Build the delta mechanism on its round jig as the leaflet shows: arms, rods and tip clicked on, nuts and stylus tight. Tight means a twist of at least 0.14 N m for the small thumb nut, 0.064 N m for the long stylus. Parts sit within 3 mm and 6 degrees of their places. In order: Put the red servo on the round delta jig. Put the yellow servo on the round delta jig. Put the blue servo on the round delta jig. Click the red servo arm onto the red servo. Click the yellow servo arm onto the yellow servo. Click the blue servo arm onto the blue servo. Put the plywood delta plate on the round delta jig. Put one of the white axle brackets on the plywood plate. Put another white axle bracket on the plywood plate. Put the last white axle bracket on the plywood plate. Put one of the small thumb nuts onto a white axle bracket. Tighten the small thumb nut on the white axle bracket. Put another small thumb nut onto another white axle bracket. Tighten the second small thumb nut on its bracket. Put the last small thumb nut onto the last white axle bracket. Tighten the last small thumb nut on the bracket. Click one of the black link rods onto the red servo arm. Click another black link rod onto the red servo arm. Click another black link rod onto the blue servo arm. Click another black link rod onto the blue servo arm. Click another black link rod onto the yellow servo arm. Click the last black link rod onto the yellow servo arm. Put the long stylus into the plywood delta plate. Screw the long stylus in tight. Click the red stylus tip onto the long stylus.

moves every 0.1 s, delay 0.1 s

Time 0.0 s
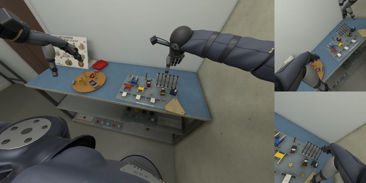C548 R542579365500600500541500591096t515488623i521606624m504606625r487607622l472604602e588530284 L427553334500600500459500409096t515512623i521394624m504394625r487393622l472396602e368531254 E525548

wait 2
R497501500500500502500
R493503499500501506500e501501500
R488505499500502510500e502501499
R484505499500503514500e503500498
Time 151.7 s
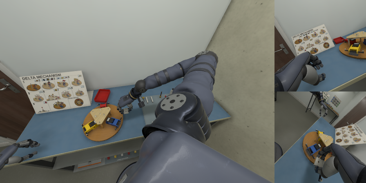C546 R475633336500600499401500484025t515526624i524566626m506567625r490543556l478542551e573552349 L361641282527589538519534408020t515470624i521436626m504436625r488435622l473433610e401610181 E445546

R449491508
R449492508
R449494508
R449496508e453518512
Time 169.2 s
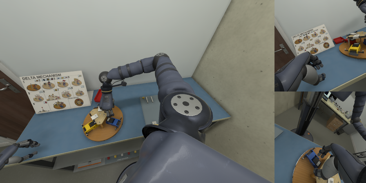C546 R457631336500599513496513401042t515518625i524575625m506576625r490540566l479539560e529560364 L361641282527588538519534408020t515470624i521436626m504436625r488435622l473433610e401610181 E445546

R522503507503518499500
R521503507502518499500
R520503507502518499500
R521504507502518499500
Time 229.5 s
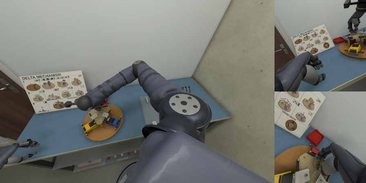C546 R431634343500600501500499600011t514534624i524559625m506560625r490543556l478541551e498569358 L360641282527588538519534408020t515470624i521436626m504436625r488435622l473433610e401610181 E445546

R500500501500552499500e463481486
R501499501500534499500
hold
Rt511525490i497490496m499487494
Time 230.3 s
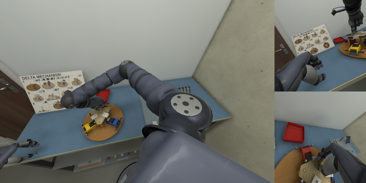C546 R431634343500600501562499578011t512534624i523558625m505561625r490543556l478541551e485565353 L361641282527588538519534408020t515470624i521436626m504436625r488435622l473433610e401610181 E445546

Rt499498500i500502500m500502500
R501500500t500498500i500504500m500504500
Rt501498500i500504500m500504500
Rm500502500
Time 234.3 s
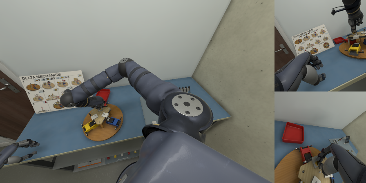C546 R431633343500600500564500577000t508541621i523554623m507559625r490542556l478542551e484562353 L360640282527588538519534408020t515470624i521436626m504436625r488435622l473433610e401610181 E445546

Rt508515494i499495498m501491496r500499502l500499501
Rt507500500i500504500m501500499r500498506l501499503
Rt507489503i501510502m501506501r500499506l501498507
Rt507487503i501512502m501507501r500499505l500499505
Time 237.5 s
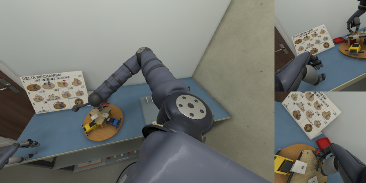C546 R431635343500600500449500586012t515531625i524558626m506559625r490540566l479539559e506553362 L361641282527588538519534408020t515470624i521436626m504436625r488435622l473433610e401610181 E445546

Ri497485494m499486493r500500497
R500500501500504500500t503532486r500500497l501501498
R500501501499523500500l501501498
R499501501499543500500r500500497l501501498e466510490
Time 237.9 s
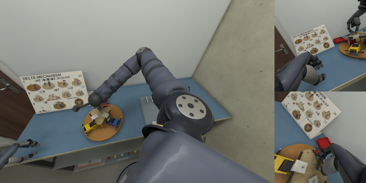C546 R431635343500600500451500587010t515533624i525558625m506559625r490540562l479540556e505553362 L360641282527588538519534408020t515470624i521436626m504436625r488435622l473433610e401610181 E445546

R500501501500552500500
R500501501501554499500t509531486r500501497l500500498e465514486
R501501501500555499500t513531487m498484492l500500498
R502500501500551499500t516531487i496489495m498483492r500501498
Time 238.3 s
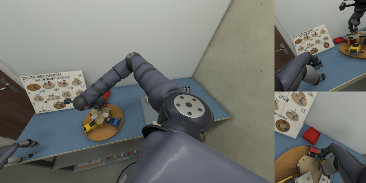C545 R431634343499600500519501598008t506535623i525555624m507561625r490540559l479541553e491558357 L361641282527588538519534408020t515470624i521436626m504436625r488435622l473433610e401610181 E445546

R502500500500532499500t518530487m499482491l500501498e487509492
Rt520530487r499501499
hold
Rt523529487i497489495r499501499
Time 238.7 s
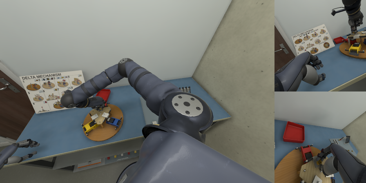C546 R431635343500600500563500577006t504537623i524554624m506561625r490541557l479541551e484562353 L361641282527588538519534408020t515470624i521436626m504436625r488435622l473433610e402610181 E445546

hold
R501500500t514519494i498491497m499490495
Rt502503499i499498499m500498499
Rt499499500i499501500m500501500
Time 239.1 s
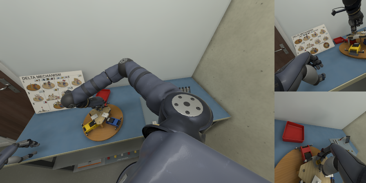C546 R431635343500600500563500578007t506536623i525556625m507560625r490542556l478542551e484562353 L361641282527588538519534408020t515470624i521436626m504436625r488435622l473433610e401610181 E445546

Rt499498500i499502500m500503500
Rt501497500i500504500m500504500
Rt503494500i500506500m500506500r500499502l500499501
Rt508494501i500507500m500503500
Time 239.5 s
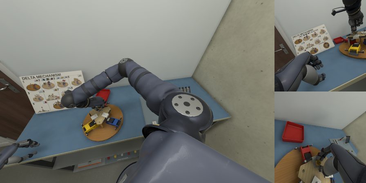C546 R431635343500600500563500578013t504533623i525559625m507563625r490542556l478542551e484562353 L361641282527588538519534408020t515470624i521436626m504436625r488435622l473433610e401610181 E445546

Rt508496501i499505500r500499506l500498505
Rt507499501l500499504
Rl501498504
Rt502501500r500500502l501500504
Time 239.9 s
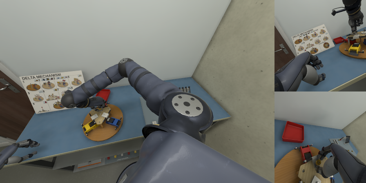C546 R431635343500600500563500578023t512527624i524565625m507566625r490541561l478540555e484562353 L361641282527588538519534408020t515470624i521436626m504436625r488435622l473433610e401610181 E445546

Rr500500502l501500504
Rr500500502
Rt501500500r500500502
Rr500500502
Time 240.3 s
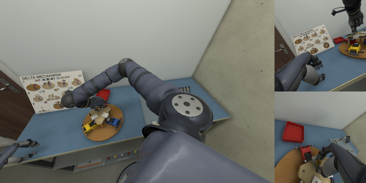C546 R431635343500600500563500578023t514528624i524565625m507566625r490541564l479539559e484562353 L361641282527588538519534408020t515470624i521436626m504436625r488435622l473433610e401610181 E445546

R501496500t501496500i500504500m499503500
R504486501499499501500t500496500e507488505
R514481503498496502500e518478511
R534485508496491503500e540477520
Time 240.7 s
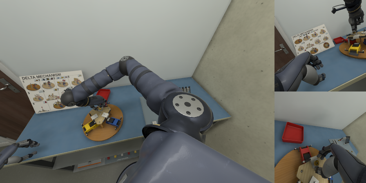C546 R433631343499600499562502578029t515525624i524569625m506568625r490541566l479539560e485560354 L361641282527588538519534408020t515470624i521436626m504436625r488435622l473433610e401610181 E445546

R550494512494487504500e560485523
R556501516493485504500e573493521
R555505518493484503500
R553508520493484503500
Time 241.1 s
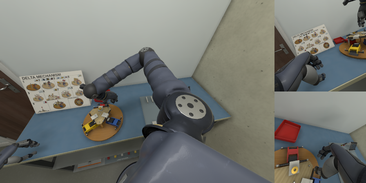C546 R453629348494599489545512589030t515524624i524569625m506569625r490541566l479539560e508553362 L360641282527588538519534408020t515470624i521436626m504436625r488435622l473433610e401610181 E445546

R551508520494484502500
R551508520494483502500
R550508520494482501500
R550508518495482501500
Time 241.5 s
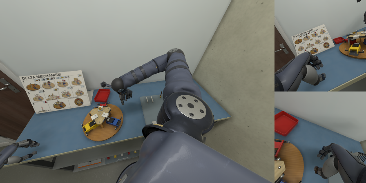C546 R475632357495598478521522595030t515524624i524569625m506569625r490541566l479539560e543554362 L361641282527588538519534408020t515470624i521436626m504436625r488435622l473433610e401610181 E445546

R549508514496482501500
R549508511497482500500
R549508507497481499500
R548507504498481500500
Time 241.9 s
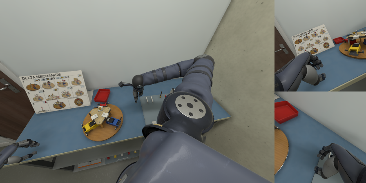C546 R497636363502596472494528596030t515524624i524569625m506569625r490541566l479539560e572556349 L360641282527588538519534408020t515470624i521436626m504436625r488435622l473433610e401610181 E445546

R548507501499481500500
R548507497500481500500e537496456
R547507495501482500500e534494455
R546506493501482500500e528489456
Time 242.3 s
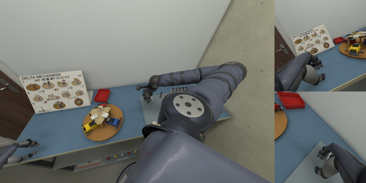C546 R518639362509596472467529590030t515524624i524569625m506569625r490541566l479539560e591555331 L360641282527588538519534408020t515470624i521436626m504436625r488435622l473433610e401610181 E445546

R546506491501481500500e522485459
R545506490502481501500
R544506490503481502500
R544506490503481503500e507473473
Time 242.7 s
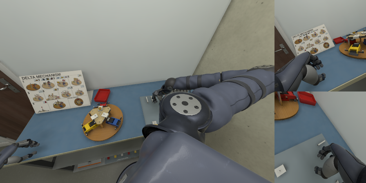C546 R538642359515596478443527578030t515524624i524569625m506569625r490541566l479539560e601549313 L361640282527588538519534408020t515470624i521436626m504436625r488435622l473433610e401610181 E445546

R540506491503482504500e501472484
R535506493503485503500e499477490
R532505496504487502500e505498480
R533506496504486504500
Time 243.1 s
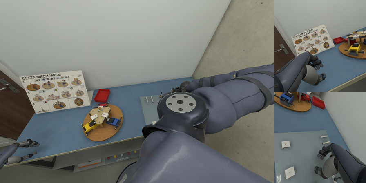C546 R555644356515598487425520563030t515524624i524569625m506569625r490541566l479539560e602537305 L361641282527588538519534408020t515470624i521436626m504436625r488435622l473433610e401610181 E445546

R535508494504483506500e513537456
R534511494504482507500e508535466
R532513496503482507500e503531480
R525515498503484507500e501525491
